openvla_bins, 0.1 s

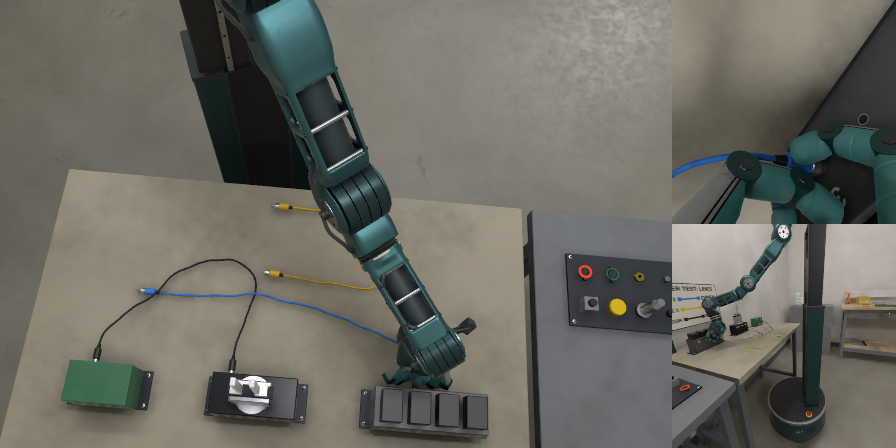R 143 282 1153, -7 64 77, -7 77 -64, 21, tips 0 29 105, 12 7 132, -11 6 132. Base. Camera 2020, 4 -36 -93

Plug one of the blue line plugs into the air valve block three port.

128 130 127 128 128 128 11 128 128 128 128 128 128 128 128 128 128 128 128
